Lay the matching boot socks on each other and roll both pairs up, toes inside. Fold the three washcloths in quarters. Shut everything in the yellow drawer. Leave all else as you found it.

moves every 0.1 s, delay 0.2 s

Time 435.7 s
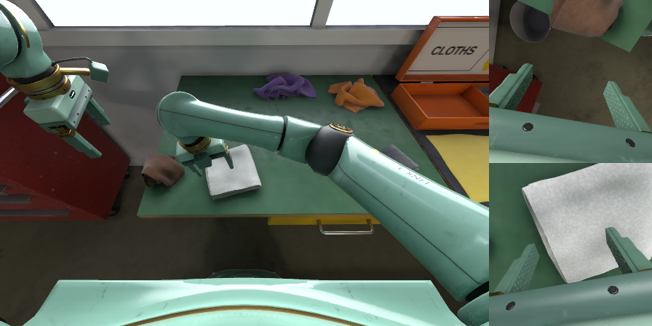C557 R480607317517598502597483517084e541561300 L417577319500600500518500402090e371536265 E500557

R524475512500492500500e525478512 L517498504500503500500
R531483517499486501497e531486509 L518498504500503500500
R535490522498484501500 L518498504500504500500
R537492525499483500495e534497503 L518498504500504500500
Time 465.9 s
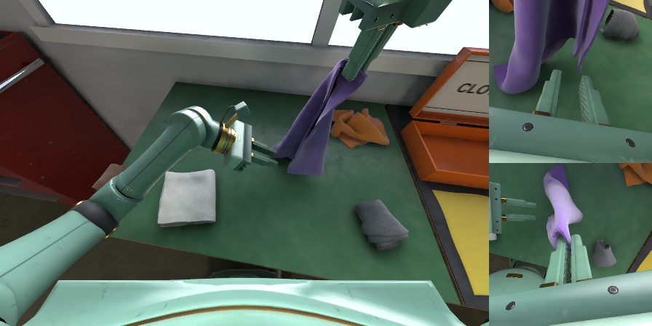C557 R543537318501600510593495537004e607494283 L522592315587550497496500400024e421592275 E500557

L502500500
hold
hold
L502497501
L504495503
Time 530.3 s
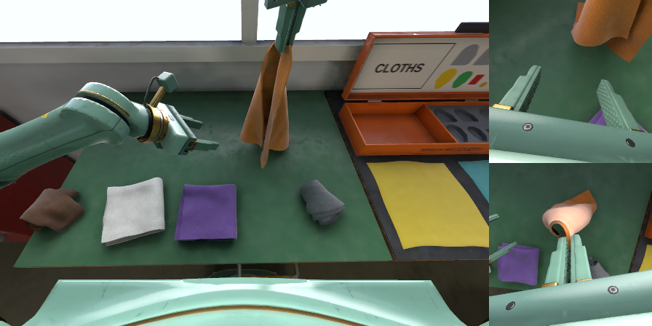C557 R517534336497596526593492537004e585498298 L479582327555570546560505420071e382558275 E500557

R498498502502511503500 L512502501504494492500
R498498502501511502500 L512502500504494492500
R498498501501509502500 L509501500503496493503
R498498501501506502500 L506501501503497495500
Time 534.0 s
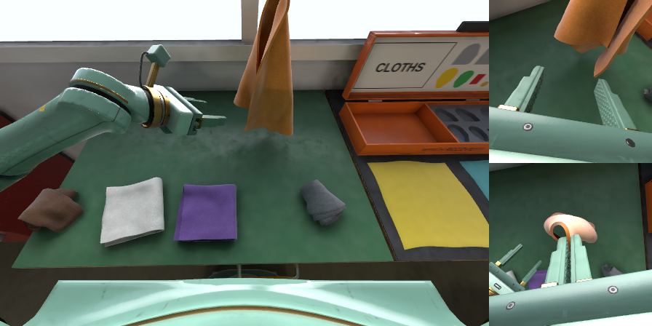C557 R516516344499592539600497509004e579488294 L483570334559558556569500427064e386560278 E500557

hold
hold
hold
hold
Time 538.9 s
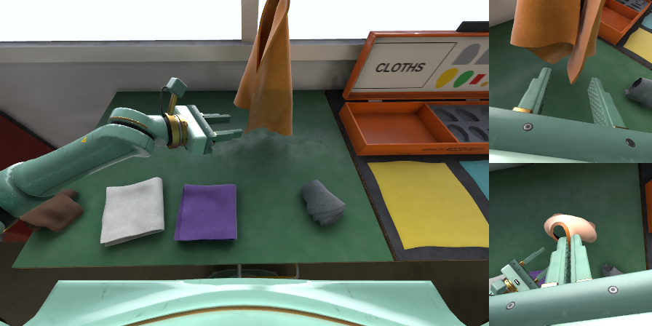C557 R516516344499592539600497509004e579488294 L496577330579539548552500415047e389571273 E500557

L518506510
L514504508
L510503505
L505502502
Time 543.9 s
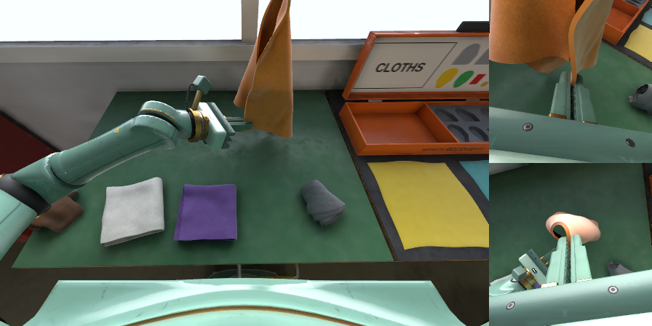C557 R517517343496592538600504503004e582489293 L504579335579543544548501413003e396571280 E500557

R505507496496510512500 L487488496496506509500
R505507495496510511500 L486487496496506509500
R504507495496510511500 L486487496497506508500
R504507496496510511500 L486487496497506508500
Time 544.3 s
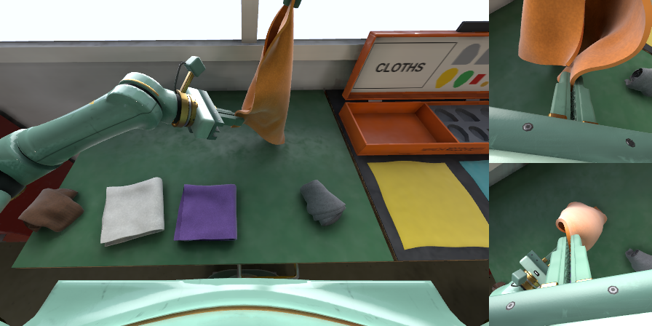C557 R519521341485593534597520487004e589492293 L498575333576555536542502409003e392560284 E500557

R504506496496510511500 L486488496496505509500
R505506496496510511500 L487488496496505509500
R505507496496510512500 L487489495496506508500
R505507496496510512500 L487488495497505509500
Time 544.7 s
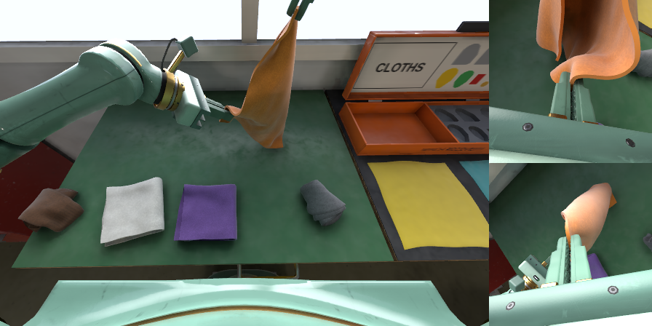C557 R521524340476592531590534472004e596495291 L492569331571565527534502406003e390551286 E500557

R505507496496510511500 L488488495499504509500
R504507496496510511500 L490488495500503510500
R504507496497510511500 L491490495501503510500
R505506496496510511500 L492490495502503510500
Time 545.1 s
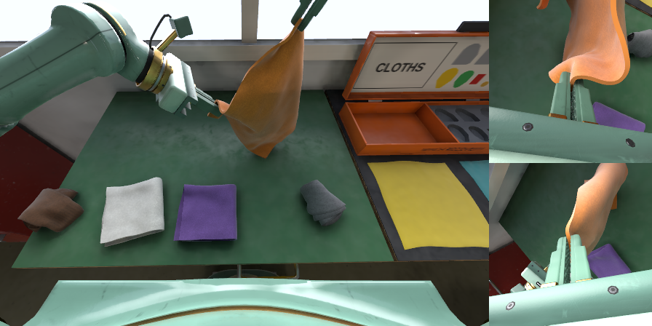C557 R523527338465589530578546457004e603500289 L487565329564575520528502404003e389543288 E500557

R505507494494509510500 L492490494502502510500
R504507492491508509500 L492490494502502511500
R504508490490508508500 L492490494502502511500
R504508490489508508500 L493489495502502510500
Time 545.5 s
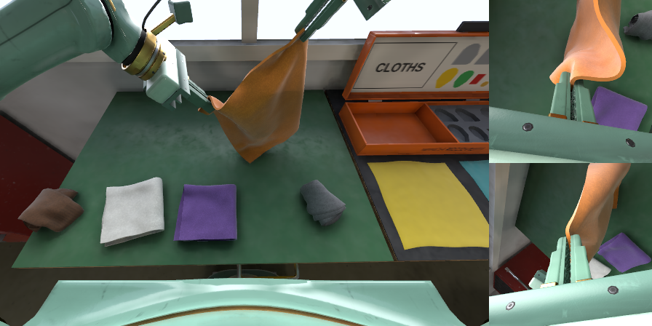C557 R525530337456584530563553443004e610504287 L483560327553583519524507403003e390535289 E500557

R504508489489508508500 L493489494502502510500
R504508489489508507500 L493488495502503511500
R504508489489508507500 L492488495502503511500
R504507490489508508500 L492488495502502510500
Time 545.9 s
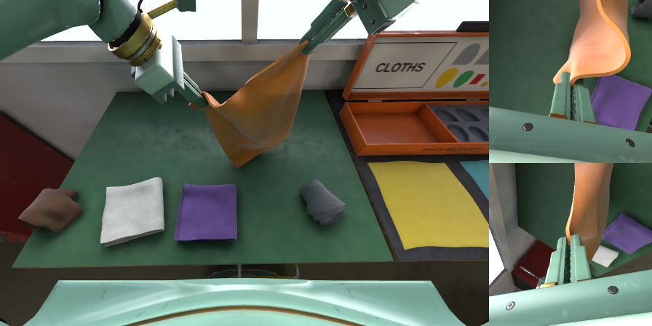C557 R526534333449583523549550429004e614507284 L480556325541589520519513403003e392528291 E500557

R504508489489507508500 L492489495502502510500
R504508489489507508500 L492489495502502510500
R504507489489508508500 L492489495503502511500
R504507489489508508500 L492488494503502510500
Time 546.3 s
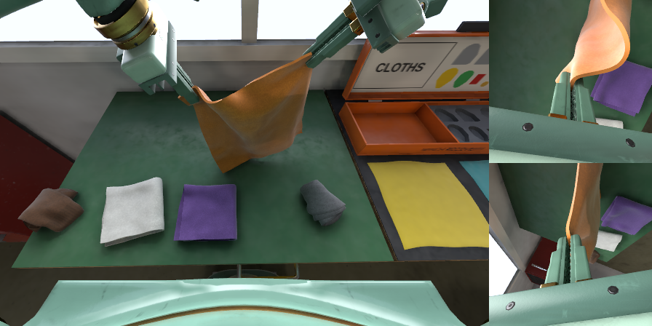C557 R528537329443580516535542416004e618511281 L476552323528594522514519403003e394519292 E500557

R504507489489508508500 L491488494502502510500
R504508490489508508500 L491488495502502510500
R504507491489507507500 L492488495502502511500
R504507490489507507500 L493488495502502510500
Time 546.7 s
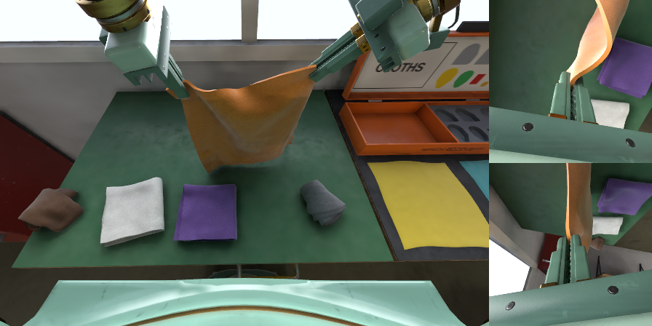C557 R530540324435575511520531407004e623515277 L473547321514596525508524403003e396511291 E500557

R503505492491506506500 L494490496502502508500
R502503495494504505500 L495493497501501506500
R500501497497502502500 L497497498
hold
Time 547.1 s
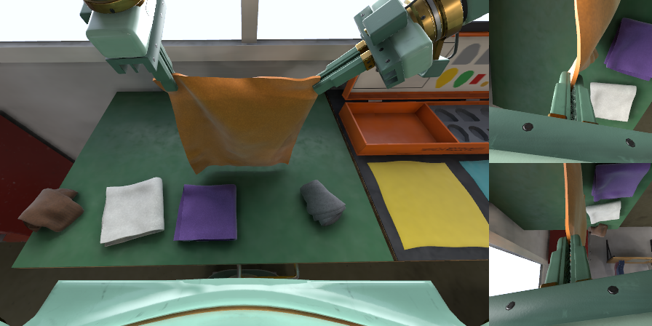C557 R531544321429570507508518402004e627519273 L470542320502596527502527404003e399504290 E500557

R500499499500500500500
R500499500 L500499499501501500500
hold
hold
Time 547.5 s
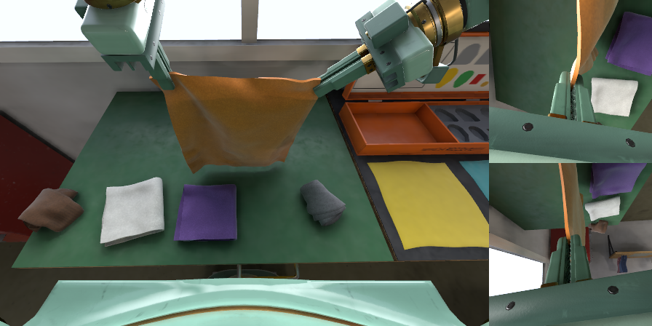C557 R531544320427569506506515401004e627519272 L469542319499596527501527404003e400502290 E500557

hold
hold
hold
hold
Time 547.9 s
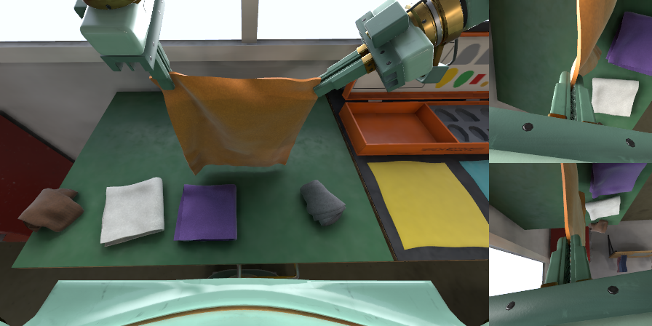C557 R532544320427568506506515401004e627519273 L469541319499596528500528404003e400502290 E500557

hold
hold
hold
hold
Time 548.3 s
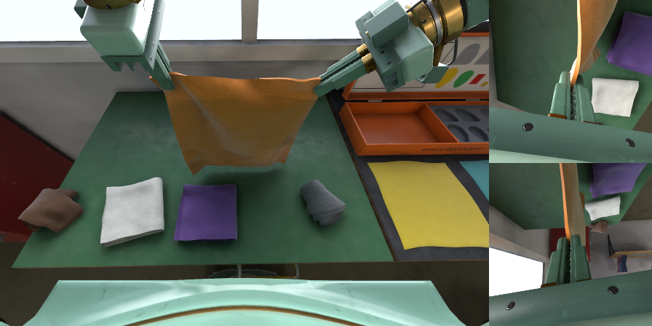C557 R532544320427568506506515401004e627519273 L469541319500596528500528404003e400502290 E500557

hold
hold
hold
hold
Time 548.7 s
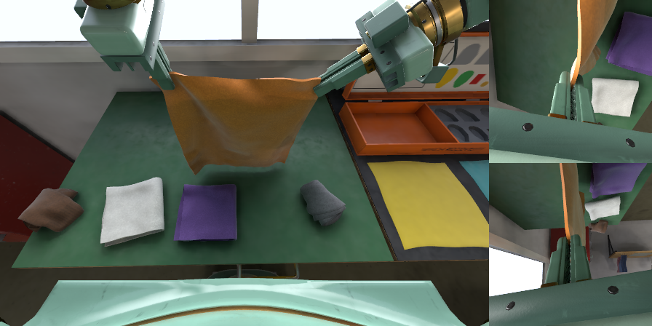C557 R532544320427568506506515401004e627519273 L469541319500596528500528404003e400502290 E500557

hold
hold
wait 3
R500502499502503500500 L500506500499500500500
R501504499504507501500 L500512501497500500500
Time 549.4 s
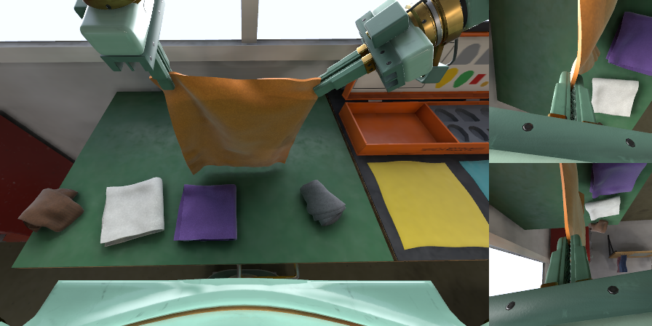C557 R532544320427568506506515401004e627519273 L469541319500596528500528404003e400502290 E500557

R501507501505510501500 L500517505495500500500
R502509503506511501500 L500519510495500500500
R501512507 L499519514494500500500
R501514510500501500500 L499518517494500500500
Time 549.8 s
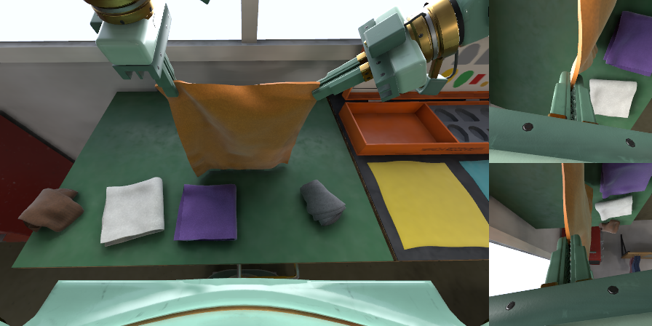C557 R532546321428567518495521402004e629520270 L469547321500597522500522403003e400505291 E500557

R500516515496497500500 L500517519494501500500
R499517518495496499500 L501517520495501500500
R499518520496496498500 L500517520497500500500
R500517521498497498500 L499517519498500500500
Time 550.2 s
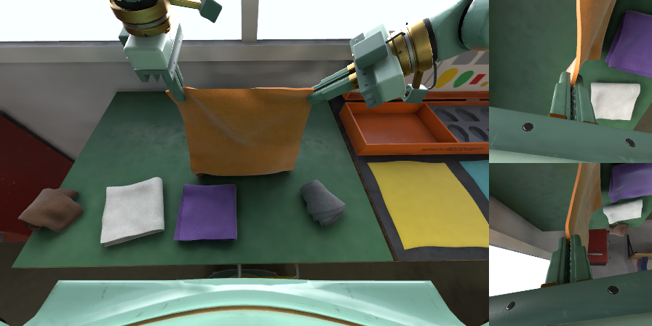C557 R532553326428567518494519402004e629522271 L469555328500599513500513401003e402511295 E500557

R500517520499498498500 L499517518
R501517521499499498500 L499516518499500500500e507517507
R501517521499499498500 L500516519498500500500
R500517521499499498500 L500516520498500500500
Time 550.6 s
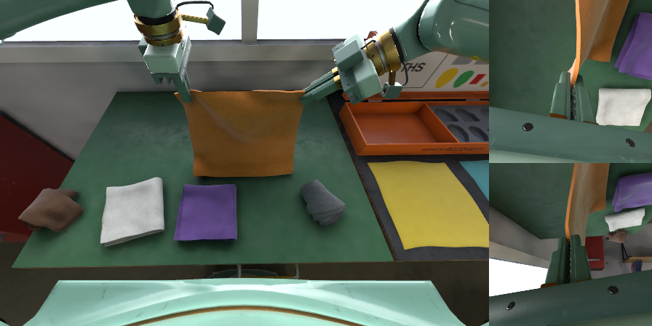C557 R532560335429570512499516401004e624525278 L468562337499599510500510401003e405517298 E500557

R499518521499499498500 L500516519498500500500
R499518522499499498500 L500517519
R500518521499499497500 L500517519499500500500
R500519520500499496500 L500517520
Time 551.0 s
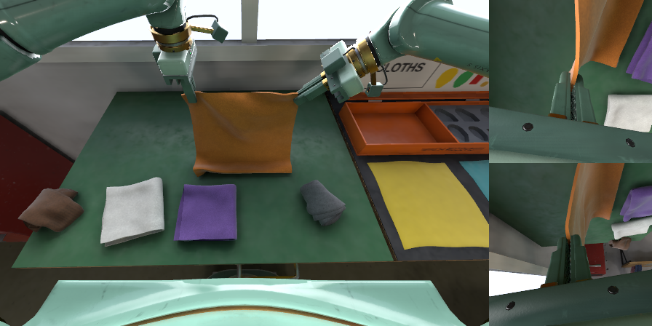C557 R532568344431572509501514401004e619528284 L468569345499600506500506400003e409524301 E500557

R500520520500500495500 L500517519
R500520520500500495500 L500518518500500500500
R500519520500500496500 L500518518499500500500
R500519520500500496500 L500518518
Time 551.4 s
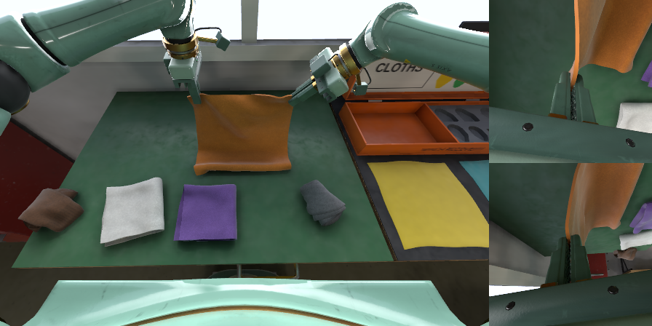C557 R532576353435576507503513401004e612531291 L468577353499600505500505400003e413529303 E500557

R500520520500500495500 L500518518
R500519519501499495500 L500518518500500500500
R501515515501500496500 L501514515
R501510510500500498500 L501509509500500500500
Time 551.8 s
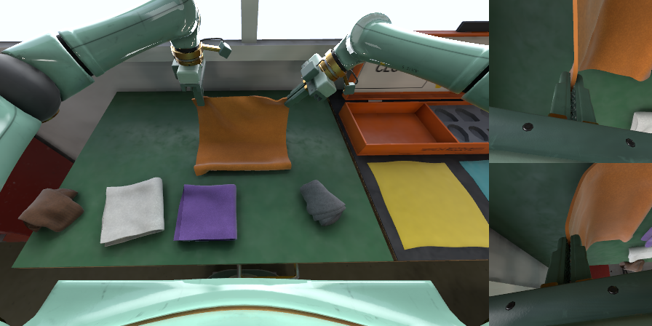C557 R532585362440580506505512401004e605534297 L468585361499600504500504400003e419535305 E500557

R500504505500500499500 L501504504
hold
hold
hold
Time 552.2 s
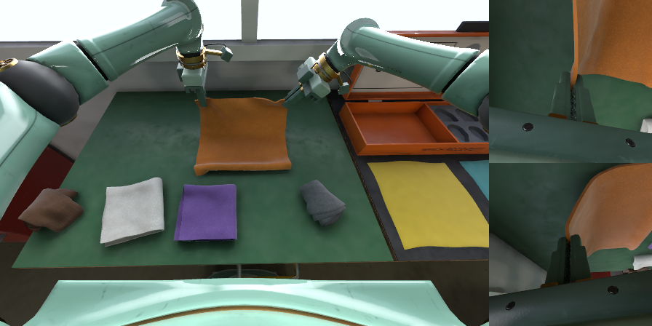C557 R532589366442581506506512401004e599536300 L469589365499600503500503400003e424537306 E500557

hold
L499499499
L499498500
hold
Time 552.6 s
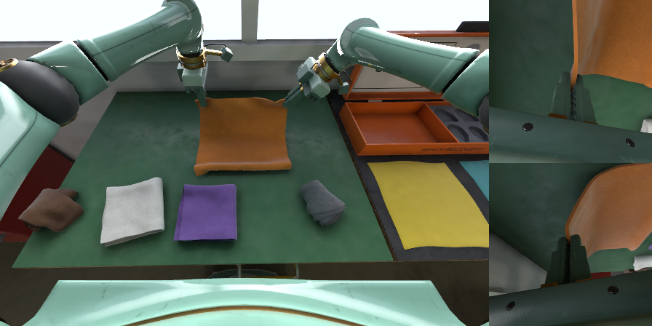C557 R532589366442581506506512401004e599536300 L469589365499600503500503400003e424538306 E500557

hold
hold
hold
hold
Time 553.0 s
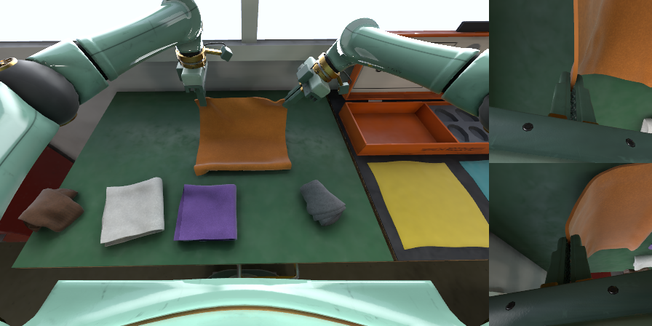C557 R532589366442581506506512401004e599536300 L468589365499600503500503400003e424537306 E500557

R500494495500500501500 L500494494
R500487490500500502500 L500487489
R501479484500500504500 L500480483501500500500
R502475480499500505500 L500477480
R501474478499500505500 L499475478
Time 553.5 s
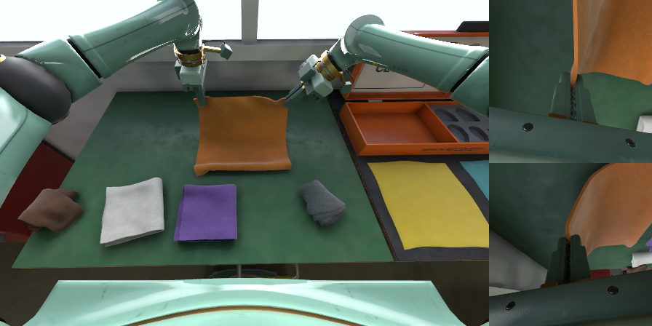C557 R532585363441580507506512401004e601535298 L468586362499600504500504400003e422536306 E500557

R500473478499499505500e517488488 L499473478500500500500
R500473478499499505500 L499473478501500500500
R501474478499500505500 L500475478501500500500
R501476477499500505500 L500477477501500500500
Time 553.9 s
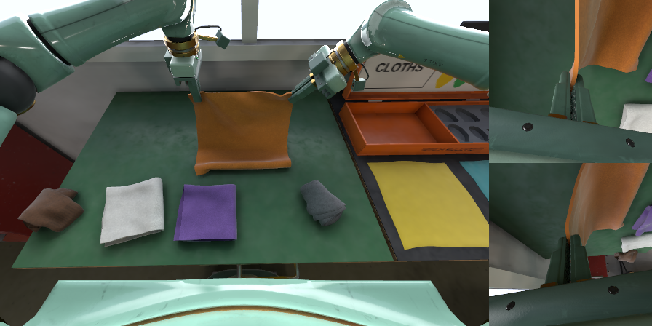C557 R532575354435576506505512401004e609531293 L468575353499600506500506400003e415530304 E500557

R500477477500501503500 L499477476501500500500
R500477477501501502500 L499477476501500499500
R500477476501501502500 L500477476502500499500
R501477475501501503500 L500477475502500500500
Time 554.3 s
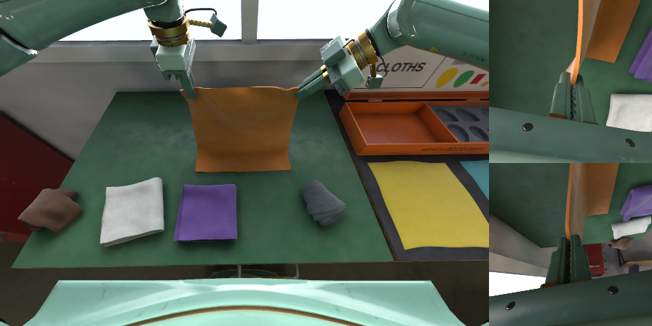C557 R532565345431572507503512401004e616527287 L468565344499600509500509400003e409523301 E500557

R501477474501501502500 L500477475502500501500
R501479474501501502500 L500478475501500500500
R500480475501501502500 L500478475501500500500
R500480475501501502500 L500479474502500500500
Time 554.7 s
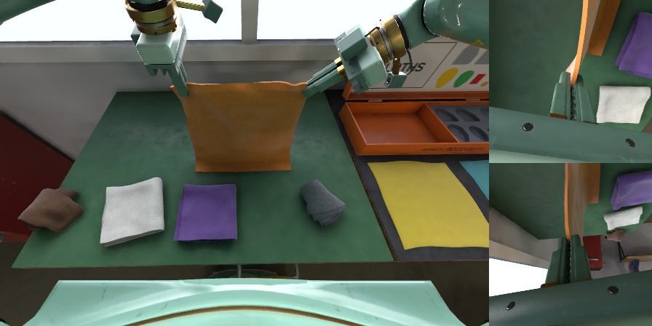C557 R533555335429570510501514401004e623524280 L468556334499599512500512401003e404515297 E500557

R500480474501501501500 L501479474502500500500
R500481473501501500500 L500480474502500500500
R499482474501501500500 L500481474
R499485479501501500500 L500485479501500500500
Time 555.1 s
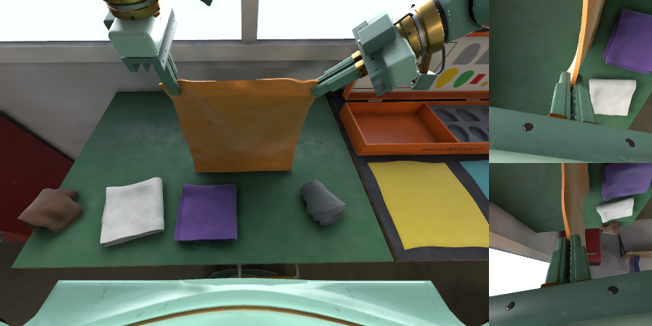C557 R533547324428568513498516401004e627521273 L468548324500599515500515401003e401508293 E500557

R499490486 L500489485
R500495493 L500494493
R500498497
hold
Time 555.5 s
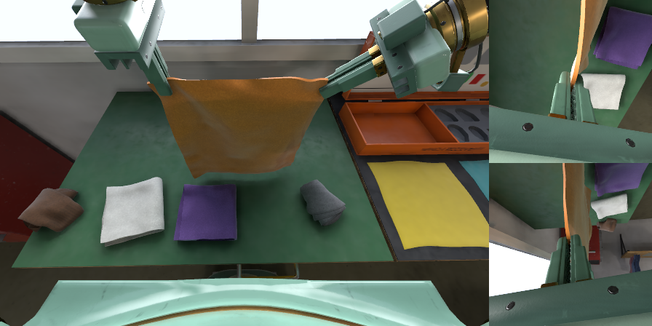C557 R533542317428568515497517402004e630519268 L468542316500599517501517401003e400502290 E500557

hold
L500499499
hold
L500500499501500500500
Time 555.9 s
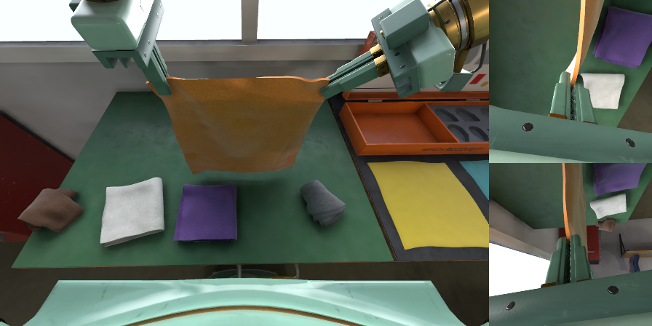C557 R533542316428568514497517402004e630519268 L468542316500599517501517401003e400501289 E500557

hold
hold
hold
L500499500
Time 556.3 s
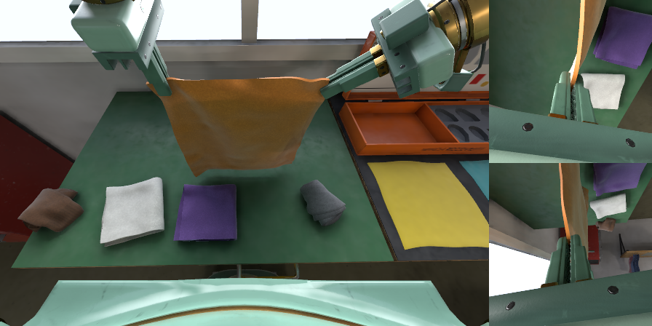C557 R533542316428568514497517402004e630519268 L468542316499599517500517401003e400501289 E500557

hold
hold
hold
hold
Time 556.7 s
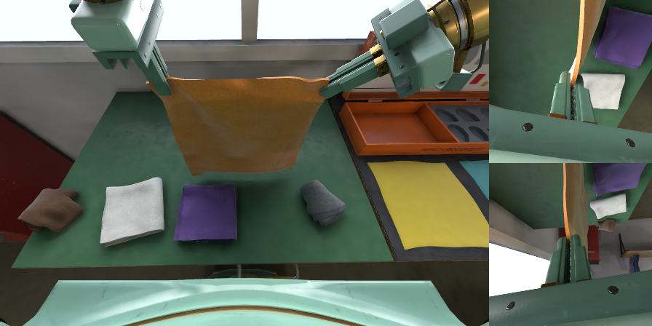C557 R533542316428568514497517402004e630519268 L468542316500599517501517401003e400501289 E500557

hold
hold
hold
hold
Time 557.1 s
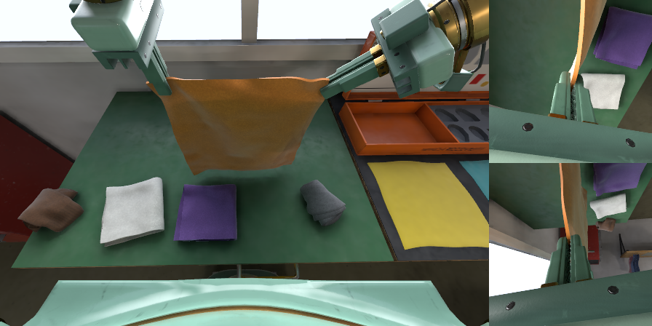C557 R533542316428568514497517402004e630519268 L468542316499599517501517401003e400501289 E500557

hold
hold
hold
hold
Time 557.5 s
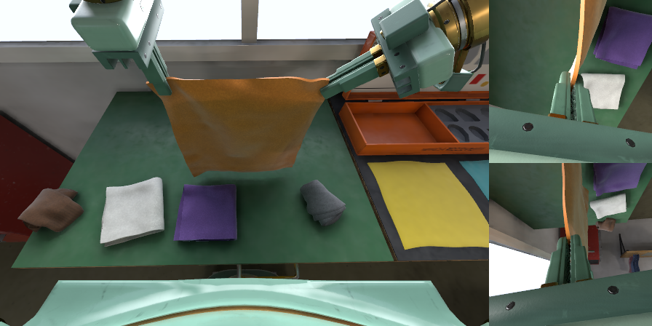C557 R533542316428568514497517402004e630519268 L468542316499599517501517401003e400501289 E500557

hold
hold
hold
hold
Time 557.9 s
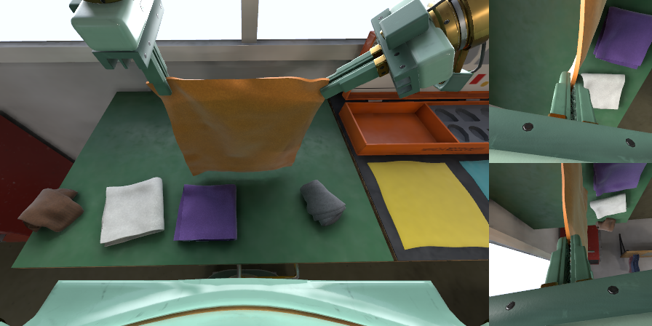C557 R533542316428568514497517402004e630519268 L468542316499599517501517401003e400501289 E500557

hold
hold
hold
hold
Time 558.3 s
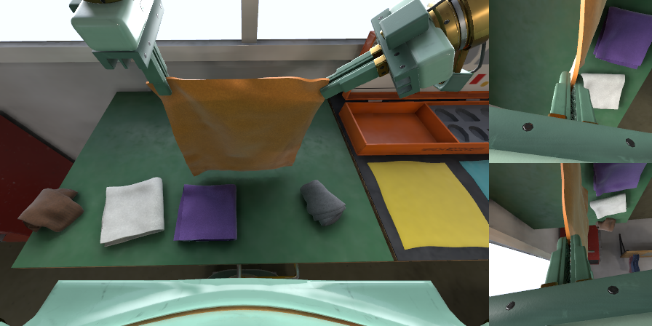C557 R533542316428568514497517402004e630519268 L468542316499599517501517401003e400501289 E500557

hold
hold
hold
R499505503 L500505502499500500500
R499511507 L500510505498501500500
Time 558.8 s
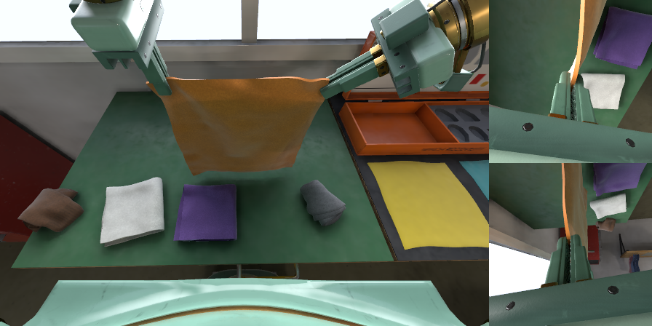C557 R533542316428568514497517402004e630519268 L468542316499599517501517401003e400501289 E500557

R499515513499499500500 L500513512496501500500
R500515519498498500500 L501513519495500500500e506516511
R500512523497497500500e490500516 L501510525495500500500
R500510526497497500500 L501509527495500500500
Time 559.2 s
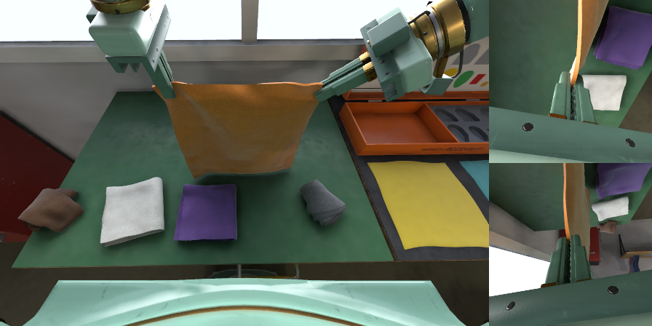C557 R533546320428568513498516401004e629521270 L468546319500599513500513401003e400504291 E500557

R500508528497496499500 L500508528495500500500
R499510528497496499500 L500510528496500500500
R499510529497498499500 L500511529497500500500
R500512528498499499500 L500513527498500500500
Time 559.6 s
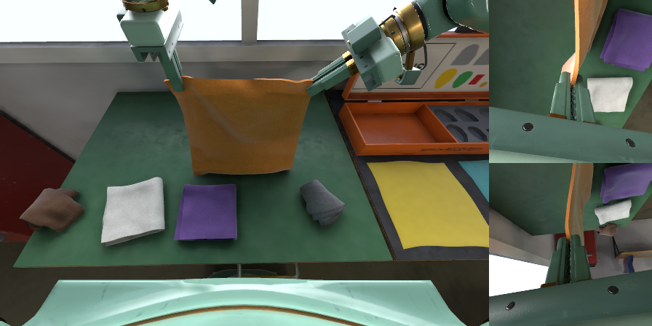C557 R532551332428569505504511401004e624522278 L469551331500600504500504400003e405510296 E500557

R500514526499499498500 L500515525499500500500
R499516524500499497500 L500517524499500500500
R499518523501500496500 L499519523
R499521522501500496500 L499521522
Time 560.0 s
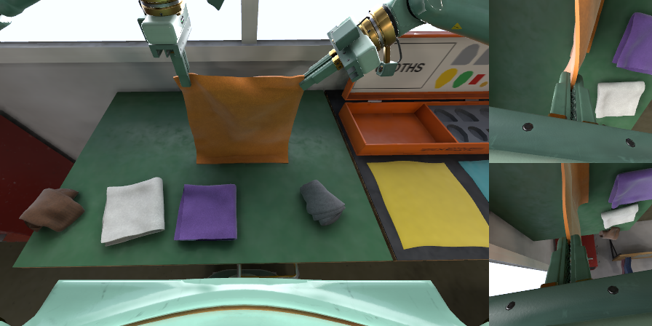C557 R532557343429571501507508401004e617524286 L468557342499600501500501400003e410514300 E500557

R500522522501500495500 L499522521
R501523522501501495500 L500522520
R501524521501501495500 L500523520
R500525519502501494500 L501523520
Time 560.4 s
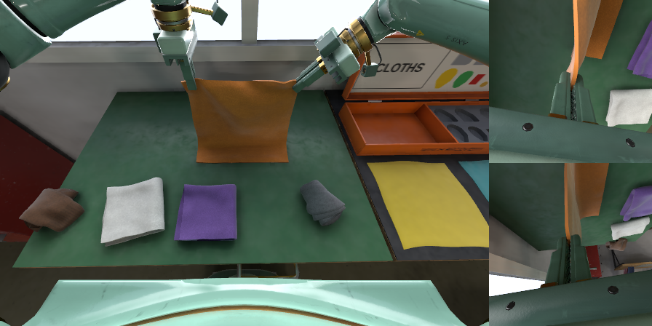C557 R532566353434575501508508401004e610526292 L468566352499600500500500400003e415521303 E500557

R500525519502501493500 L501523519502500500500
R500523519503501494500 L501523518503500500500
R500523519503501494500 L500524519
R500523519503501493500 L500523519502500500500
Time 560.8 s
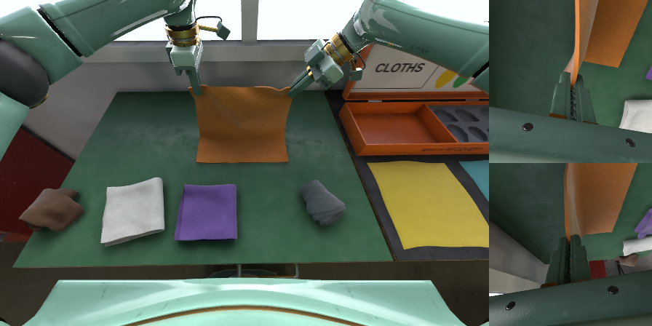C557 R532577362441580503507509401004e603529297 L468576360499600501500501400003e420528306 E500557

R500519515502501494500 L500519515502500500500
R500513510502501496500 L500513510502500500500
R501506504 L500506504
hold
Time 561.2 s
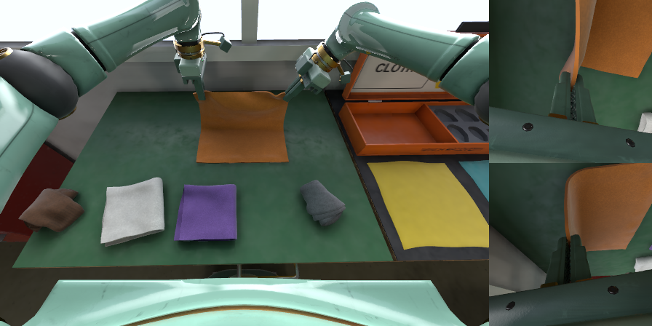C557 R532586369447585506507512401004e596532301 L468585367499600503500503400003e426534307 E500557

hold
L500499500
R500499500
hold
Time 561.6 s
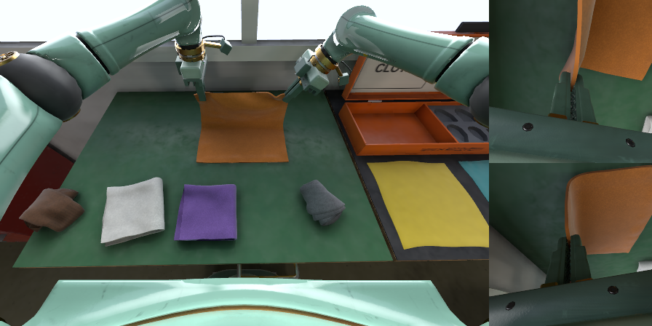C557 R532587369448585507507513401004e595533302 L468586368499600504500504400003e426536307 E500557

hold
hold
R500499494500501503500 L499500493501500500500
R500500487500502507500 L499502487503500500500
R500502479500503511500e529507484 L500504479504499500500
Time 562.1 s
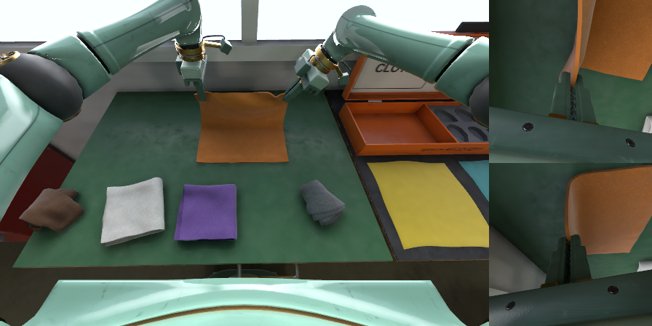C557 R532587370448585507507513401004e595533302 L468586368499600504500504400003e427536307 E500557

R501504475501504513500 L501505474504499499500
R502507474502504509500 L500508473505500499500
R502508475504504505500 L499510475506500500500
R500512476505504502500 L499512477507500500500
